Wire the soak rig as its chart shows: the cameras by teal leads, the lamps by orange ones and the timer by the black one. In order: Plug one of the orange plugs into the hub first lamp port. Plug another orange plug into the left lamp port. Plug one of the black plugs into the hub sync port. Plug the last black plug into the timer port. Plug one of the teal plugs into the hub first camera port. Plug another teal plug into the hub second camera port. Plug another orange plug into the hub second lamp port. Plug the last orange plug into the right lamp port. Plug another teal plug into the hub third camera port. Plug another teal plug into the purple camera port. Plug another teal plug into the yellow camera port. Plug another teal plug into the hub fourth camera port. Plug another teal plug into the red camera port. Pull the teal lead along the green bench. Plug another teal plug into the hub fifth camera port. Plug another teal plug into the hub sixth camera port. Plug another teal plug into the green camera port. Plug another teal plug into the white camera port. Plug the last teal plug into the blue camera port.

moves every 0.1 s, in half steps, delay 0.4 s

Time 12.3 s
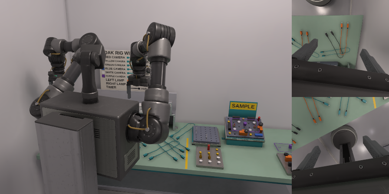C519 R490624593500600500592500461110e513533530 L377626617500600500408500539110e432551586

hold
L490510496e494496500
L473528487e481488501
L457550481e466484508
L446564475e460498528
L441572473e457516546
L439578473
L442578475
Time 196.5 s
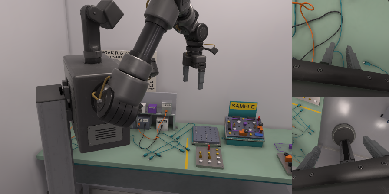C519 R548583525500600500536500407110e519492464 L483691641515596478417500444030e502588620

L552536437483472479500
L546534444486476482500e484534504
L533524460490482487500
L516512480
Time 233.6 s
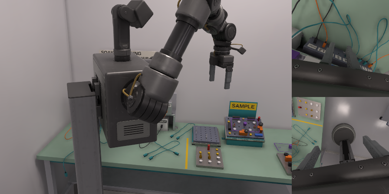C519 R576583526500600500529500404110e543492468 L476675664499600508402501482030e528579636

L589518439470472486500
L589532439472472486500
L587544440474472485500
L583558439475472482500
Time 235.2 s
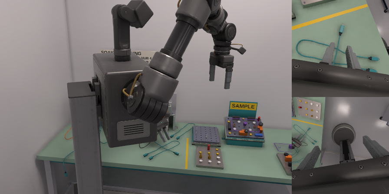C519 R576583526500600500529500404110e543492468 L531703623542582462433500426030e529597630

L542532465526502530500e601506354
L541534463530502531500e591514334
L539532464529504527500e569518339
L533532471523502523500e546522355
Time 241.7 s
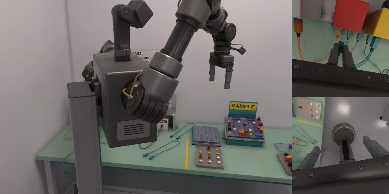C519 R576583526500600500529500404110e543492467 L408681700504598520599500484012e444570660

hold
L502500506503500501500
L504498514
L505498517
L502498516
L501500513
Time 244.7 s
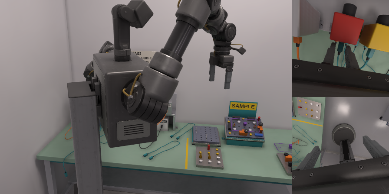C519 R576583526500600500529500404110e543492467 L410680705504598521599500485025e443571660

L495456467500502500505
L495454457
L490466439498502501500
L486480415498502501500
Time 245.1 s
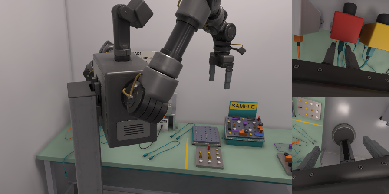C519 R576583526500600500529500404110e543492467 L409678703504598521599499485025e444570660

L481492397496504502500
L478496386496506500500
L477498384494508500500
L476502380494508500500
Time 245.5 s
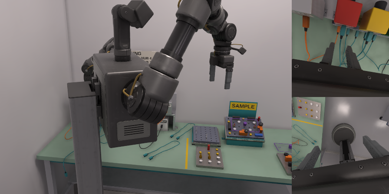C519 R576583526500600500529500404110e543492468 L407671691503598520599500483030e450565661

L473508379492508501500
L470516382490510502500
L467524386490512502500
L466530388487512501500
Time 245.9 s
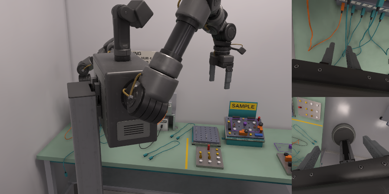C519 R576583526500600500529500404110e543492468 L403671668503598517598500478030e449566660

L464536389488514503500
L463542390486516504500
L462550393487516505500
L464556398487516505500
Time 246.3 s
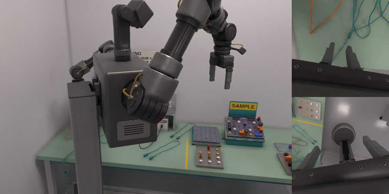C519 R576583526500600500529500404110e543492467 L396675646503599510596500471030e439571659

L468566407487516505500
L472578418489514505500
L479584435491512504500
L485578450491510504500
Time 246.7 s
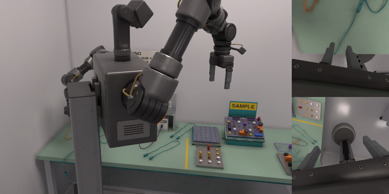C519 R576583526500600500529500404110e543492467 L388685624500600502592500461030e426579654

L493556468
L498526486
L500506496499502503500
L500500500
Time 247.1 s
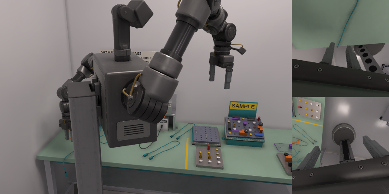C519 R576583526500600500529500404110e543492467 L384701610498600495588499453030e416589648

hold
L498502501502500499488
L501522502506504498500
L501542502508506494500
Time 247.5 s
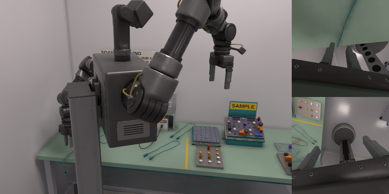C519 R576583526500600500529500404110e543492467 L384704608497600494587500451030e415591647

L503550501508506494500
L503544501507506495500
L503536501504504498500
L502530499
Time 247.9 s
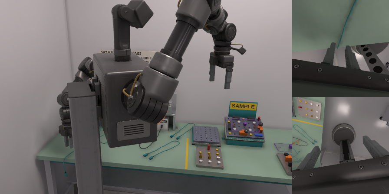C519 R576583526500600500529500404110e543492467 L384708609498600497586500449018e412594644

L502526499
L500524500
L500516500
hold
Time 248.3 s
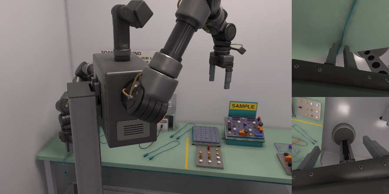C519 R576583526500600500529500404110e543492467 L384716609500600500585500447018e409600641

L500500500
L500500500500500500482
hold
hold
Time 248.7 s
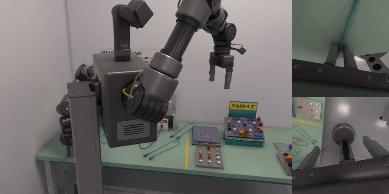C519 R576583526500600500529500404110e543492467 L384720609500600500585500447018e409602640

hold
hold
hold
L503474503500496500500
L509448507500490500500
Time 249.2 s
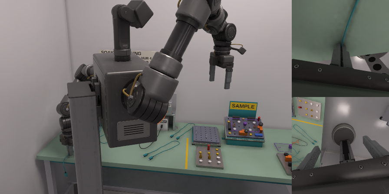C519 R576583526500600500529500404110e543492467 L384720609500600500585500447003e409602640

L513428510500486500500
L515422509500484500500
L515420511500484500500
L515420511500484500500
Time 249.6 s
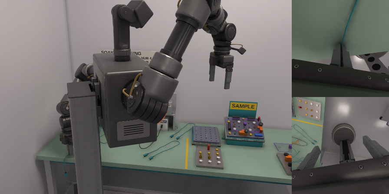C519 R576583526500600500529500404110e543492467 L385715610500600500586500449003e410598642

L515422511499484498500
L518424512499482498500
L524424516501480497500
L528428516502480499500
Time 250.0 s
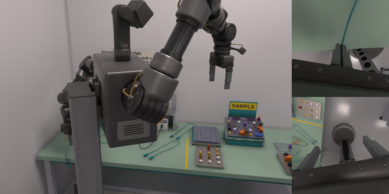C519 R576583526500600500529500404110e543492468 L388699612499600500591501459003e417589648

L536430518500478500500
L539436521500476500500
L545446529499470498500
L541462535500466500500
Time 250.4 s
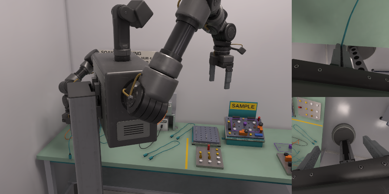C519 R576583526500600500529500404110e543492468 L392684615500600500596500472003e425580653

L526494541500462500500
L508526544500462500500
L491550545499468498500
L479562543500472500500
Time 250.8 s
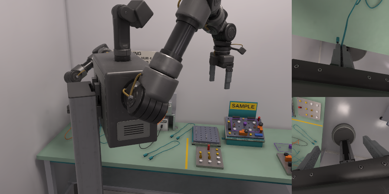C519 R576583526500600500529500404110e543492468 L400673620500600500600500491003e437573658

L475568539500472500500
L475566539501472502500
L477564538501474502500
L479566537501474502500
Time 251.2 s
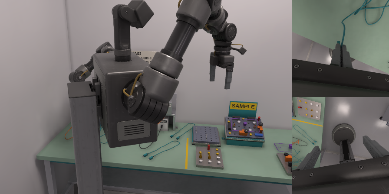C519 R576583526500600500529500404110e543492467 L400681629501600500599499515003e437573658

L477566538501474502500
L477564538501474502500
L477556533500476500500
L479548528500480500500
